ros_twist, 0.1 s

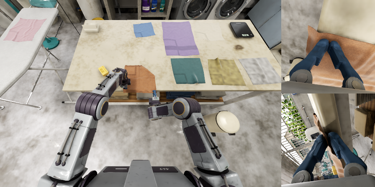R 481 -102 821, 97 1 -25, -25 0 -97, 1. L 520 115 834, 0 0 -100, 100 3 0, 0. Base. Head 0 69. Camera 216 0 1479, 36 0 -93, 0 -100 0

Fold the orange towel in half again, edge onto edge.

right_twist: {linear: {x: 0.000, y: 0.000, z: 0.000}, angular: {x: 0.00, y: 0.00, z: 0.00}}
right_gripper: {position: 0.000}
left_twist: {linear: {x: -0.006, y: 0.000, z: 0.009}, angular: {x: 0.00, y: 0.00, z: 0.00}}
left_gripper: {position: 0.000}
cmd_vel: {linear: {x: 0.000, y: 0.000}, angular: {z: 0.00}}
head: {pan: 0.00, tilt: 0.00}
